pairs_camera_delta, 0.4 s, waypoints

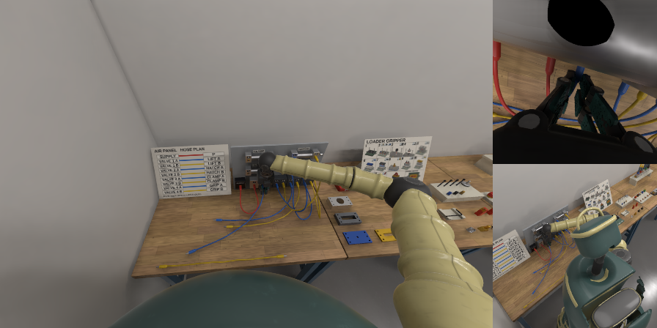R 95 140 912, 0 65 76, 100 -5 5, 12. Head 6 43. Camera 811, 0 -73 -68

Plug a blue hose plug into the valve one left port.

position x=+0 y=+3 z=-2 rotation rx=+0.5 ry=+0.0 rz=+0.1 grip=-12 | head pan=-0.1 tilt=-0.1
